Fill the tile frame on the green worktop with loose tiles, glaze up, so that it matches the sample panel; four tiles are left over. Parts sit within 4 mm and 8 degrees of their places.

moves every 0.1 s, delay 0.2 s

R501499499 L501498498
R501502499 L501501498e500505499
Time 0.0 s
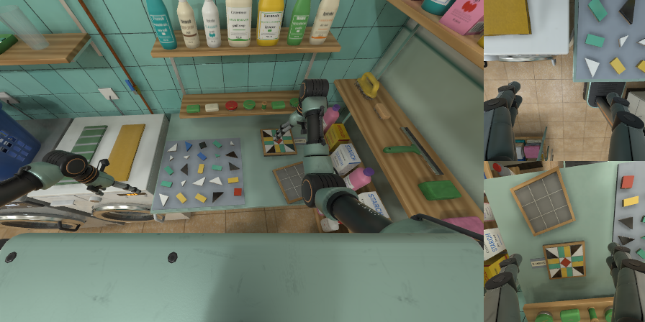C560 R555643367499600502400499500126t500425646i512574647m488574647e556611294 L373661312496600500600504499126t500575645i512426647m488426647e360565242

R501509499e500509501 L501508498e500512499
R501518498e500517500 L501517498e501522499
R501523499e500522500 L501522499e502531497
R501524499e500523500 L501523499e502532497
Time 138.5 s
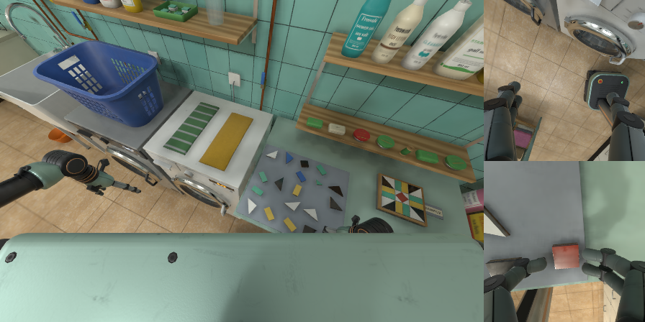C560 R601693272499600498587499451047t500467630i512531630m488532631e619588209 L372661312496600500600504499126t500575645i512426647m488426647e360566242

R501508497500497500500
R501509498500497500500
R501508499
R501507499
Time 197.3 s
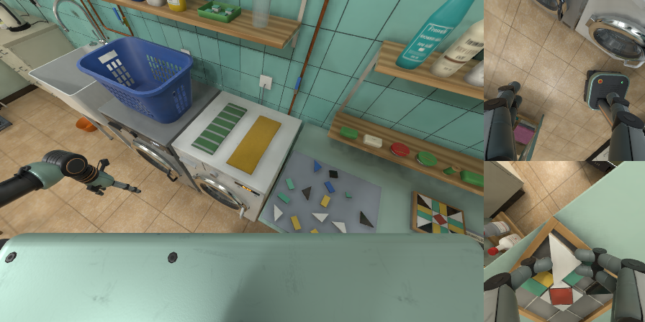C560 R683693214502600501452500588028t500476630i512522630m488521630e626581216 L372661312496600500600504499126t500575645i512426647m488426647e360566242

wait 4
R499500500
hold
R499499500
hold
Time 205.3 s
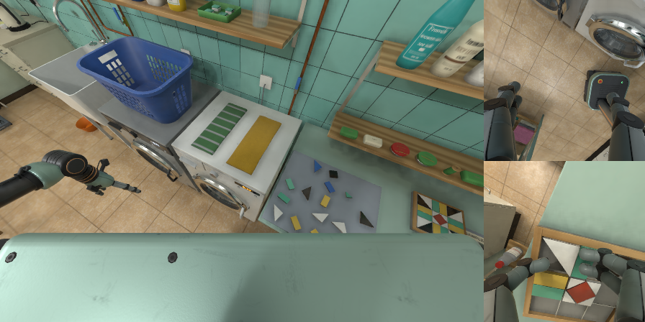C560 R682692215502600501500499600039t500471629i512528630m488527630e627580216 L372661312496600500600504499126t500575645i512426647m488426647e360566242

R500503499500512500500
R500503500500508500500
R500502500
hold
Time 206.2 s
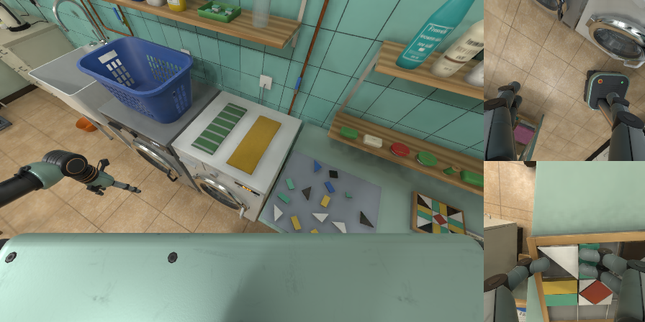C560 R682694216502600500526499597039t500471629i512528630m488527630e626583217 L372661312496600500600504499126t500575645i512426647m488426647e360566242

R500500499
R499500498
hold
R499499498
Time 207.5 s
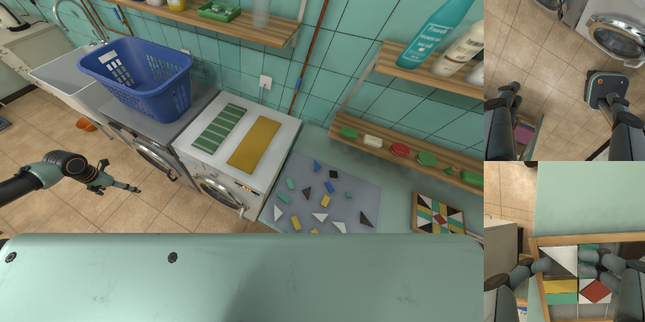C560 R682693217502600500526499596035t500474629i512526630m488526630e627580216 L372661312496600500600504499126t500575645i512426647m488426647e360566242

R487496552500503500500
R486497552500503500500
R484497550501504500500
R482497549501504500500
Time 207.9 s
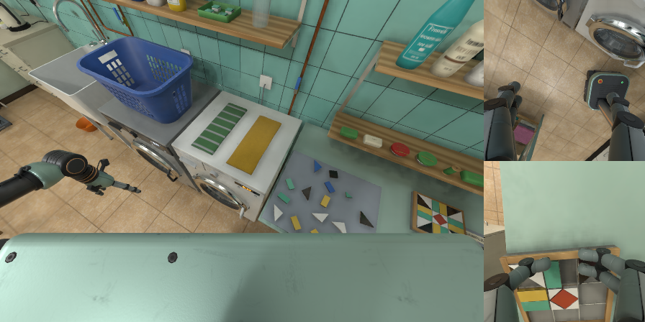C560 R678691235502600500530500595036t500473630i512526631m488526631e632571221 L372661312496600500600504499126t500575645i512426647m488426647e360566242

R480497547500504501500
R479498547500504501500
R476499546500504500500
R472499545501504500500
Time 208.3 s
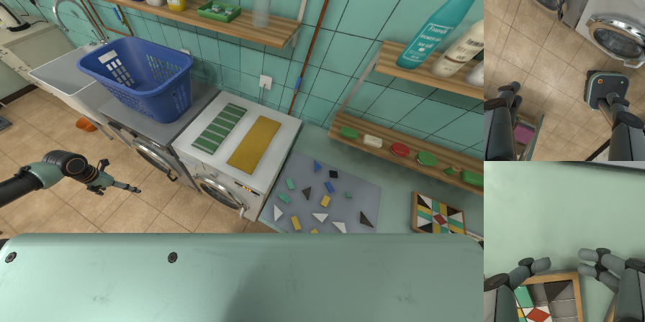C560 R669690258502600499536500593036t500473630i512526631m488526631e635567230 L372661312496600500600504499126t500575645i512426647m488426647e360566242

R470499544501504500500
R469499544500504500500
R467499543500505500500
R465499541500505500500
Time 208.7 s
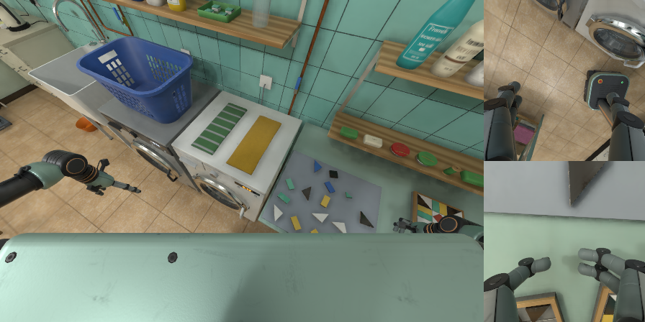C560 R660690274502600500540499592036t500473630i512526631m488526631e634570231 L372661312496600500600504499126t500575645i512426647m488426647e360566242

R464499537500504500500
R461499537501504500500
R459499534501504500500
R458500531500505500500
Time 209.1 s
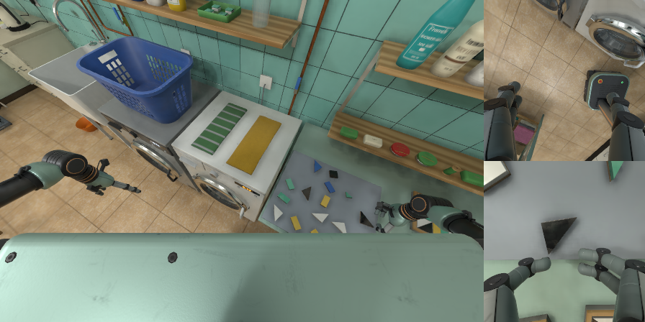C560 R646690292502600499546500589036t500473630i512526631m488526631e630582231 L372661312496600500600504499126t500575645i512426647m488426647e360566242

R456499528500505500500
R455498524500504500500
R452498521500504500500
R451499518500504500500
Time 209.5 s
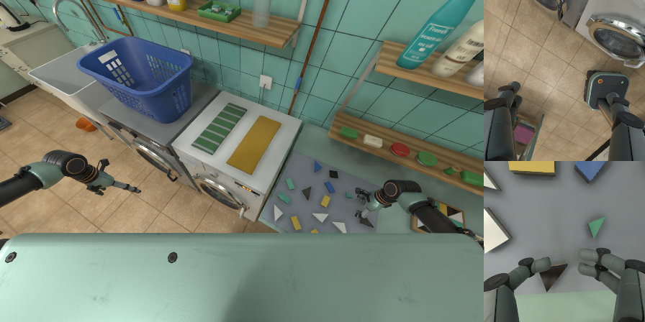C560 R629689305502600499552500586036t500473630i512526631m488526631e622596233 L372661312496600500600504499126t500575645i512426647m488426647e360566242

R449500515501504500500
R448501513501504500500
R448500511500504500500
R446500510500504500500
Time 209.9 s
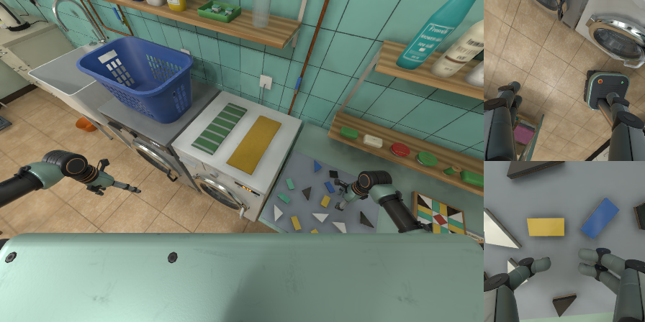C560 R609689313502600499557499582036t500473630i512526631m488526631e610610235 L372661312496600500600504499126t500575645i512426647m488426647e360566242

R445500508500504500500
R446502505500504500500
R446502502500503500500
R447502499500503500500
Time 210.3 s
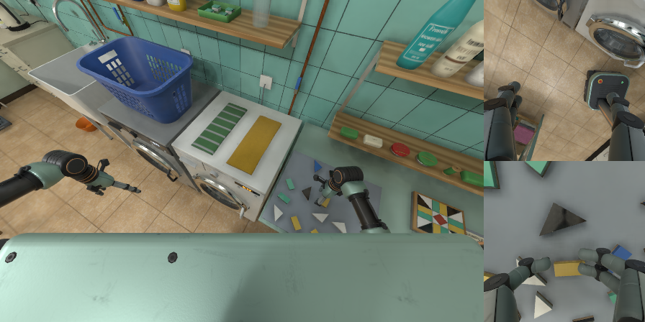C560 R587690318502600500561499579036t500473630i512526631m488526631e592622237 L372661312496600500600504499126t500575645i512426647m488426647e360566242

R447501498500504500500
R448502497500504501500
R452504496500503501500
R461505496500502500500
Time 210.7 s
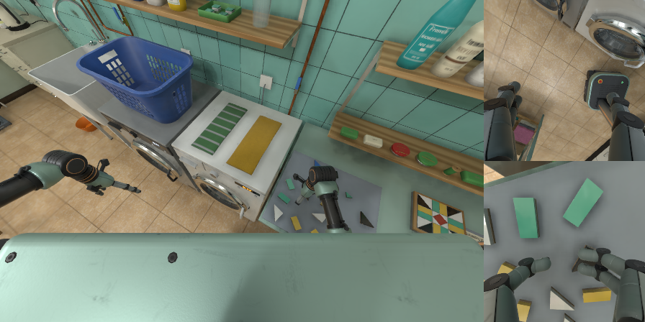C560 R566691318502600499565499576036t500473630i512526631m488526631e569629237 L372661312496600500600504499126t500575645i512426647m488426647e360566242

R476505497
R489505498
hold
hold
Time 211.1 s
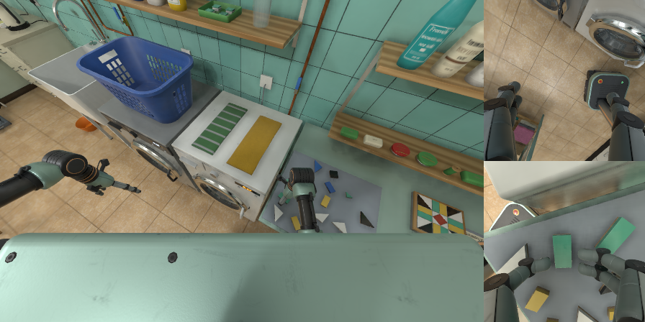C560 R550692317502600499568499574036t500473630i512526631m488526631e551629236 L373661312496600500600504499126t500575645i512426647m488426647e361566242

hold
hold
hold
hold
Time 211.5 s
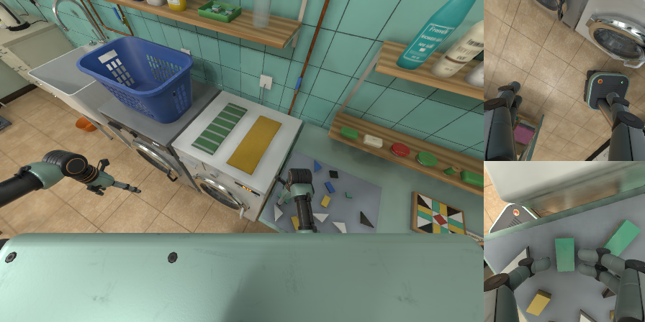C560 R549693317502600499568499574036t500473630i512526631m488526631e550629236 L373661312496600500600504499126t500575645i512426647m488426647e360566242

hold
R502500498
hold
hold
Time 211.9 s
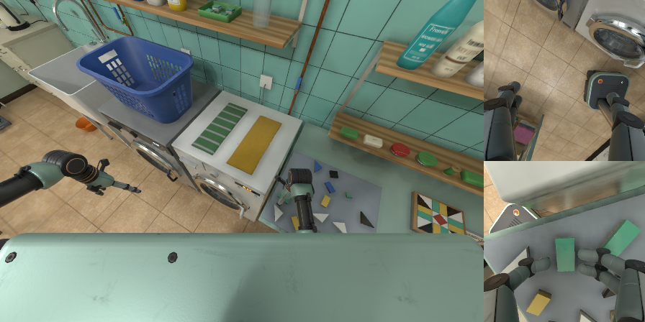C560 R549693317502600499568499574036t500473630i512526631m488526631e550629236 L373661312496600500600504499126t500575645i512426647m488426647e361566242

hold
R501501500
R502503501
R502505501500501500500
R502506501
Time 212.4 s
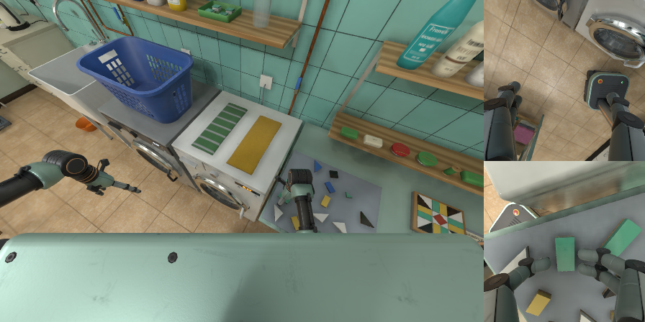C560 R549694317502600499568499574036t500473630i512526631m488526631e550629236 L373661312496600500600504499126t500575645i512426647m488426647e361566242

R501508500
R500508500
R500506500
R500504500
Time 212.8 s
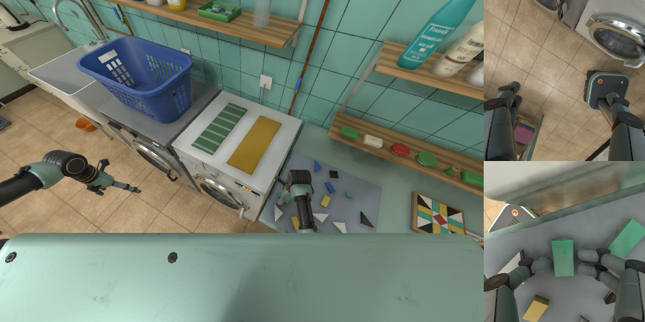C560 R549697317502600499568499573036t500473630i512526631m488526631e551629237 L373661312496600500600504499126t500575645i512426647m488426647e360566242

hold
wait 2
R501501499t500505500i500495500m500495500
hold
Ri500495500m500495500
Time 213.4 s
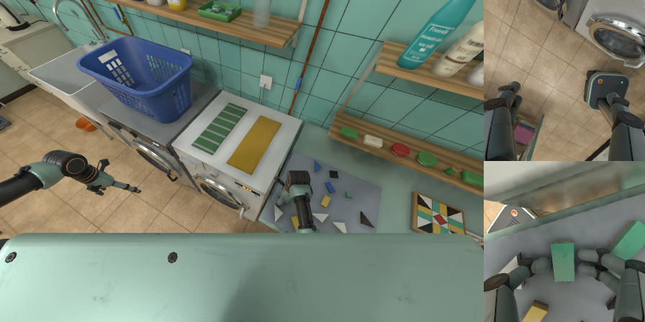C560 R549698318502600499568499573036t500473630i512526631m488526631e551629237 L373661312496600500600504499126t500575645i512426647m488426647e360566242

Rt500503500i500495500m500495500
Ri500495500m500495500
Rt500498500i500499500m500499500
R501501499t500500499i500499499m500499499
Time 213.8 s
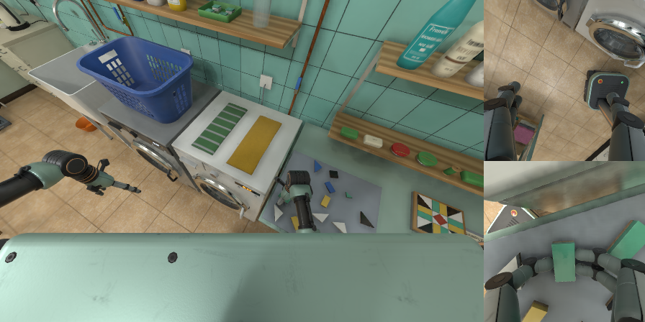C560 R549699318502600499568499573027t500477630i512521631m488521631e551629237 L373661312496600500600504499126t500575645i512426647m488426647e361566242

Rt500501498
Ri500499499m500499499
Rt500503499i500497499m500497499
Ri500497500
R501499499m500497500
R501497499
R501494499t500503499
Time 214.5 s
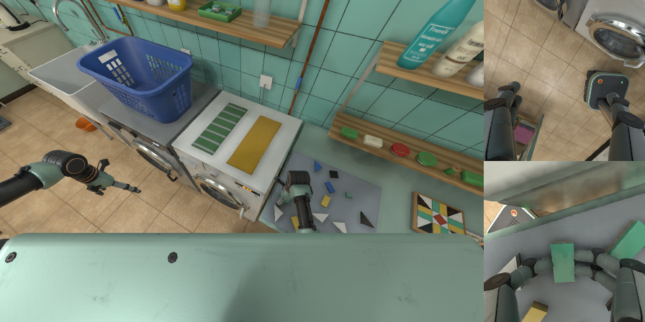C560 R549699318502600499568499573025t500477629i512520630m488520630e551629237 L373661312496600500600504499126t500575645i512426647m488426647e361566242

R501491500i500497499m500497499
R501489500
R501488499
R500489499
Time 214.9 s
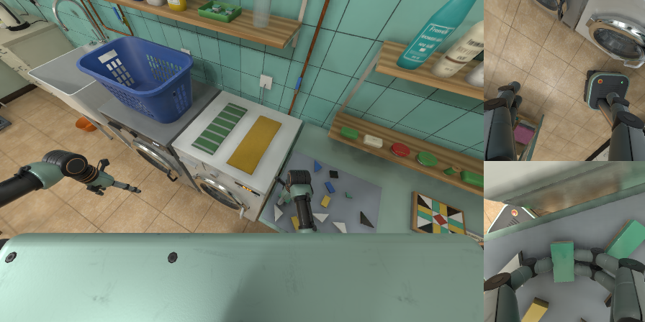C560 R549697318502600499568499573025t500477629i512519631m488519631e551629237 L373661312496600500600504499126t500575645i512426647m488426647e360566242

R500491499
hold
R501498499
hold
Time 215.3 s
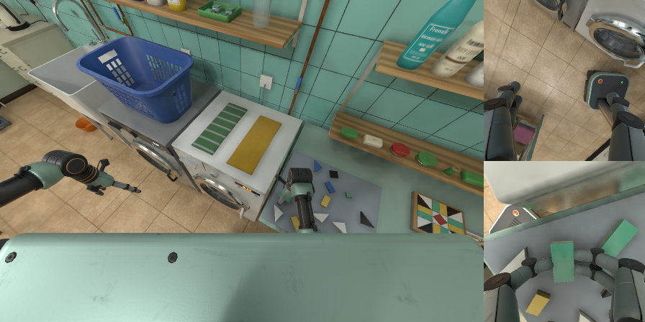C560 R549693318502600499568499573025t500477629i512519631m488519631e550629236 L373661312496600500600504499126t500575645i512426647m488426647e360566242

hold
B498498501
B490491502
B479482505
B469472507
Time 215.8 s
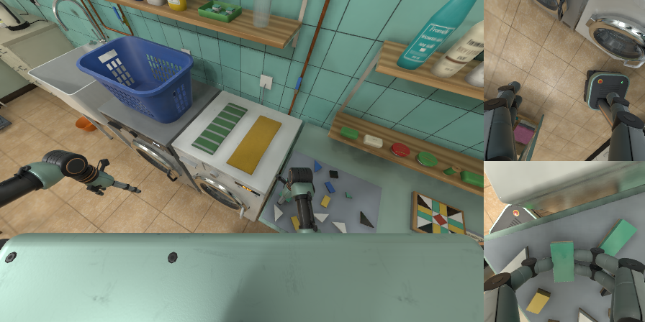C560 R549692317502600499568499573025t500477629i512519631m488519631e550629236 L373661312496600500600504499126t500575645i512426647m488426647e361566242

B461464510
B455459511
B453456511
B453456511
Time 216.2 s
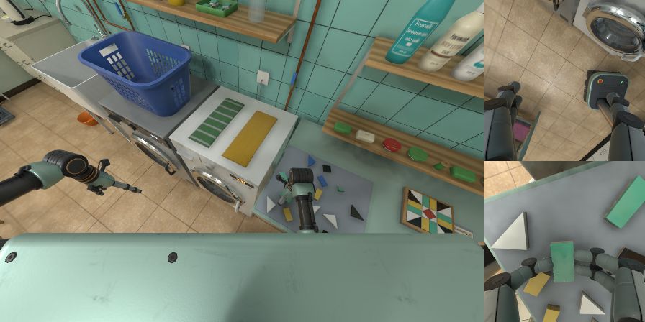C560 R550692317502600499568499573025t500477629i512519631m488519631e549629237 L374661312496600500600504499126t500575645i512426647m488426647e359565245

B457461511
B464468509
B472474507
B483484504
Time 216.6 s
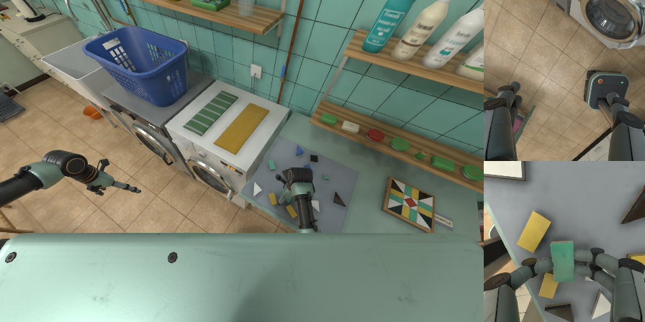C560 R548692318502600499568499573025t500477629i512519631m488519631e547629239 L372660312496600500600504499126t500575645i512426647m488426647e358566245

hold
hold
hold
hold
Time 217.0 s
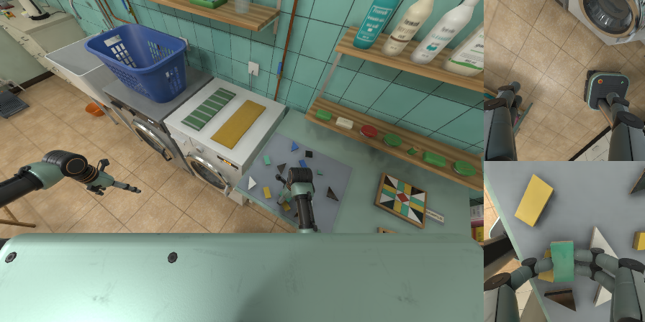C559 R548692318502600500568499573025t500477629i512519631m488519631e549629238 L372660313496600500600504499126t500575645i512426647m488426647e359566243

hold
hold
hold
hold
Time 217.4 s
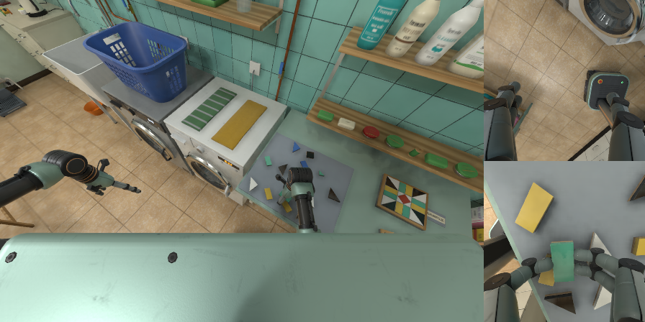C560 R549692317502600499568499573025t500477629i512519631m488519631e551629236 L373661312496600500600504499126t500575645i512426647m488426647e361566242

hold
hold
R506499497
R513499494500499500500
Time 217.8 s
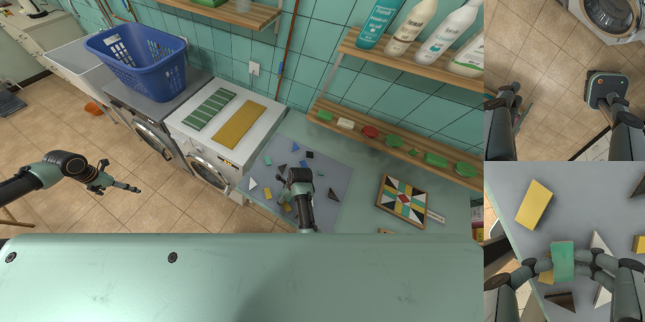C560 R549692318502600499568499573025t500477629i512519631m488519631e550629237 L373661312496600500600504499126t500575645i512426647m488426647e361566242

R524499490500498500500
R532499488500498500500
R540499484500497500500
R543499482500497501500
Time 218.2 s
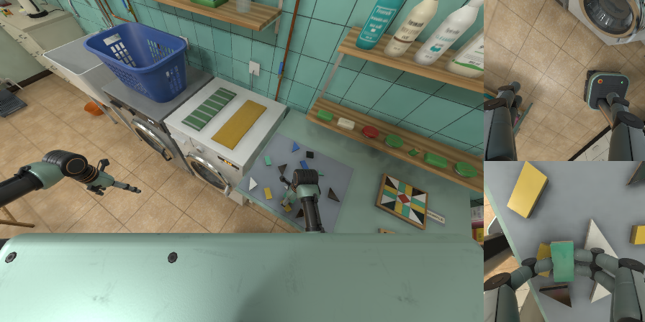C560 R555692315502600499567499574025t500477629i512519631m488519631e555629235 L373661312496600500600504499126t500575645i512426647m488426647e361566242

R544498481500497500500
R543499482500497500500
R542500481500496500500
R542501479500496500500
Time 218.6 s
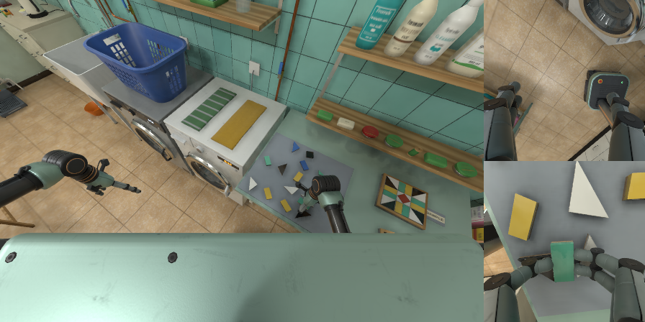C560 R572692308502600499564499577025t500477629i512519631m488519631e575627229 L372661312496600500600504499126t500575645i512426647m488426647e360566242

R541500480500497500500
R541499481500497500500
R542499480500497500500
R540500479500497501500
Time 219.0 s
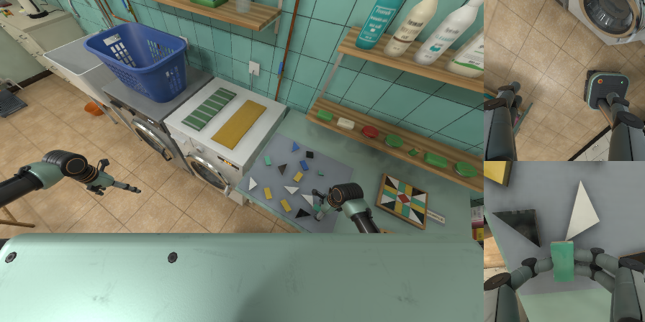C560 R589692301502600499560499580025t500477629i512519631m488519631e596617223 L372661312496600500600504499126t500575645i512426647m488426647e360566242

R541499479500497501500
R542499479501497500500
R542499479501497500500
R542499479500496500500
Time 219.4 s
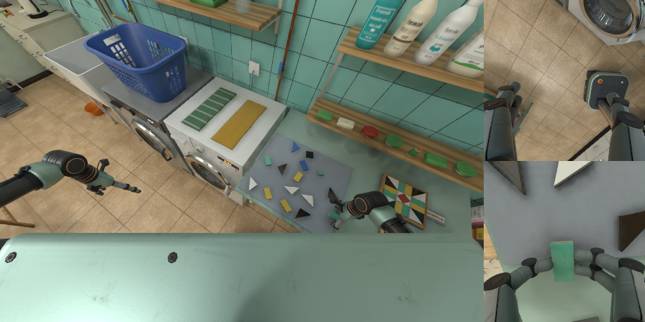C560 R605692293502600499556500583025t500477629i512519631m488519631e615602221 L372661312496600500600504499126t500575645i512426647m488426647e360566242

R542499479500496500500
R542500478500497500500
R541500477500497500500
R541500477500497500500
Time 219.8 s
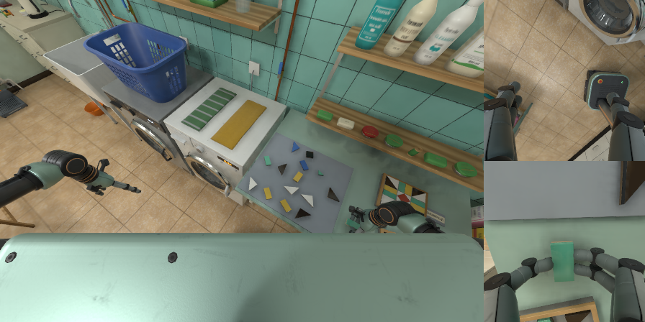C560 R622692284502600500552499585025t500477629i512519631m488519631e628583223 L372661312496600500600504499126t500575645i512426647m488426647e360566242

R540500478500497500500
R542498478500497500500
R541498478500496500500
R540498478500496499500t500503500i500496498m500496498
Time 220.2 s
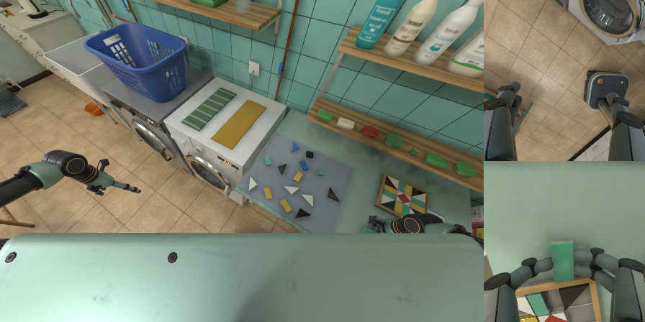C560 R639693275502600500548499587025t500477629i512519631m488519631e634570228 L372661312496600500600504499126t500575645i512426647m488426647e360566242

R539499477500497499500
R540499477500497500500
R539499476500497500500
R539500475500496500500
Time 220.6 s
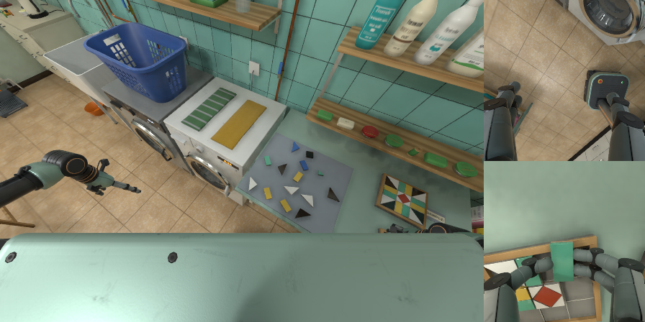C560 R655692267502600500544499590024t500477630i512518630m488518630e636565231 L372661312496600500600504499126t500575645i512426647m488426647e360566242

R539500475500496499500
R538500476500497500500
R537499478500497499500
R533500480500497499500
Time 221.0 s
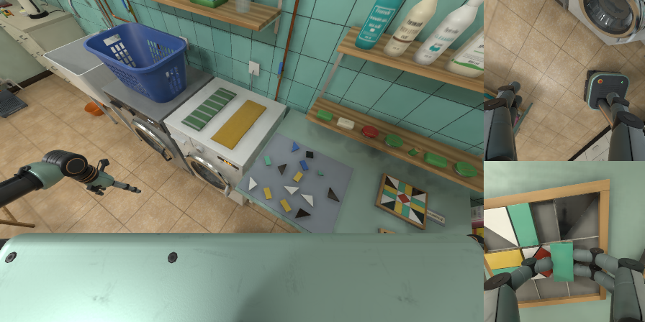C560 R671692257502600500540499592024t500477630i512518630m488518630e633571227 L372661312496600500600504499126t500575645i512426647m488426647e360566242

R525501484
R515502489499498500500
R507501494499498500500
R501500498500498500500
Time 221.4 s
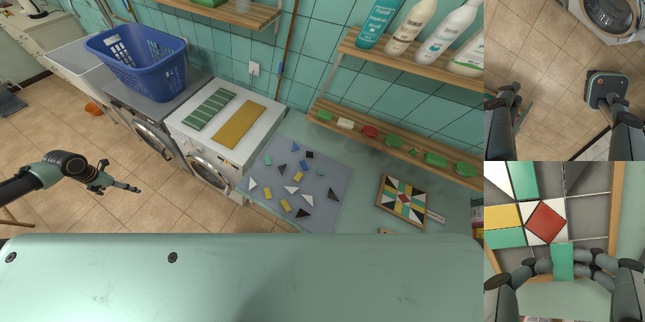C560 R684693249502600500537499593024t500477630i512518630m488518630e629583228 L372661312496600500600504499126t500575645i512426647m488426647e360566242

hold
R500499499500499499500
hold
hold
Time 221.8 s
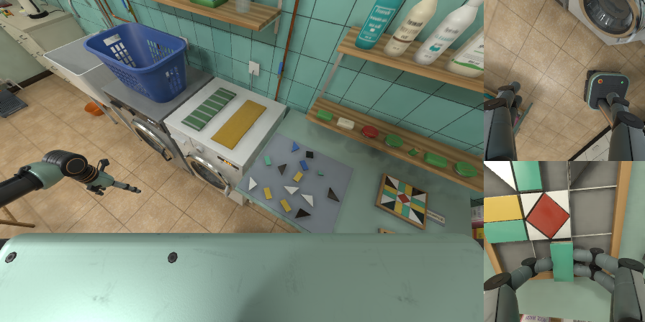C560 R684693249502600500535499594024t500477630i512518630m488518630e629584228 L372661312496600500600504499126t500575645i512426647m488426647e360566242

R499501500
R499504499
R499505499t500504498i500498499m500498499
R500504499
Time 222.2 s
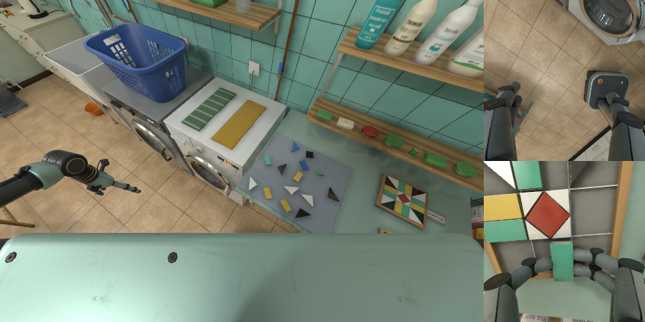C560 R684694249502600500534499594024t500477630i512518630m488518630e629584228 L372661312496600500600504499126t500575645i512426647m488426647e360566242

R500502499
R499501499500499500500
hold
R499499499500499500500
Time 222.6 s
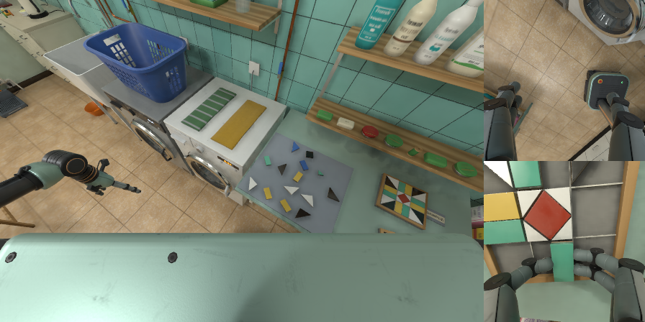C560 R684695249502600500534499594024t500477630i512519630m488519630e627587229 L372661312496600500600504499126t500575645i512426647m488426647e360566242

hold
hold
R501500500
R501501500t500503499m500498500
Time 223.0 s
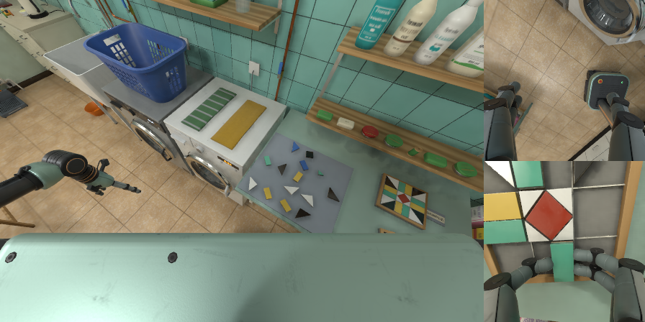C560 R684695249502600500533500594024t500477630i512519630m488519630e627587229 L372661312496600500600504499126t500575645i512426647m488426647e360566242

R500503500500501500500
R500503500t500502499i500498500
R500501499500499500500
R500500499500498500500
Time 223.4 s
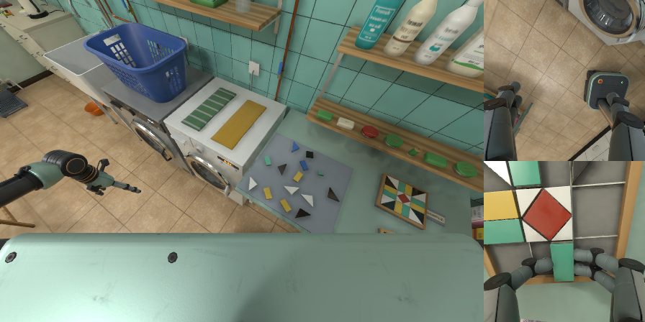C560 R684696249502600500534500594025t500477630i512519630m488519631e627589230 L372661312496600500600504499126t500575645i512426647m488426647e360566242

Ri500498499m500498499
hold
hold
hold
R499499499500501500500
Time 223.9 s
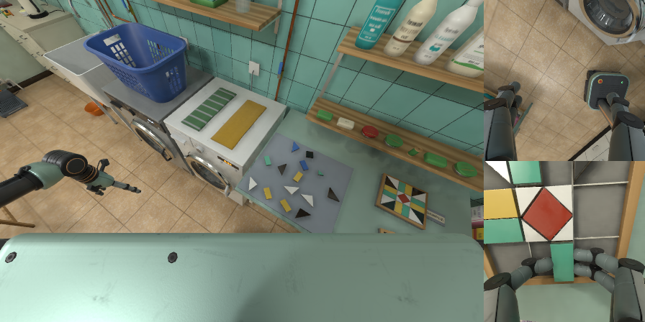C560 R684697249502600500532500595025t500477630i512519631m488519631e626589231 L372661312496600500600504499126t500575645i512426647m488426647e360566242

hold
R500499499501499500500
hold
R500500500500499500500
hold
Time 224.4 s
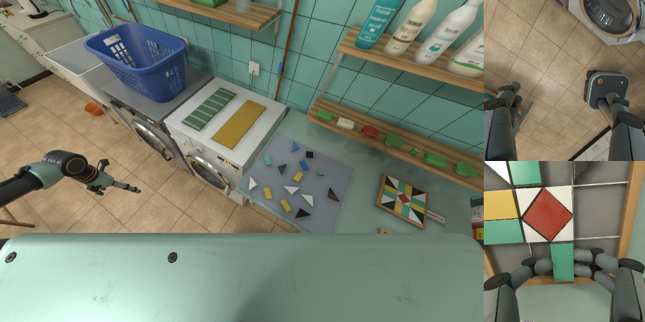C560 R684697249502600500532499595025t500477630i512519631m488519631e626589230 L372661312496600500600504499126t500575645i512426647m488426647e360566242

hold
Rt500501499i500499499m500499499
Rt500501500i500499500m500499500
Rt500499500i500501500m500501500
